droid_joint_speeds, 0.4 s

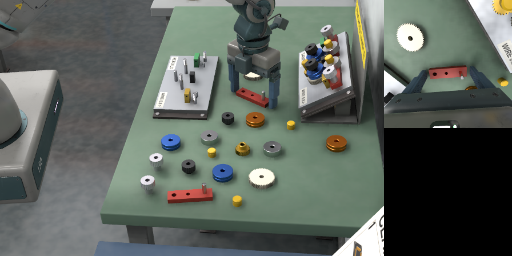R joints -11 48 7 90 -8 43 -24, 607 163 15, 0 0 -100, 72 -69 -1, 97. Torso joints 573. Base. Camera 502 -984 790, -3 80 -60, 100 -2 -7

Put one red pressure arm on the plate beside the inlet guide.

[0.00, -0.01, 0.00, 0.00, 0.00, 0.01, 0.00, 0.32, 0.000, 0.000, 0.000, 0.000]
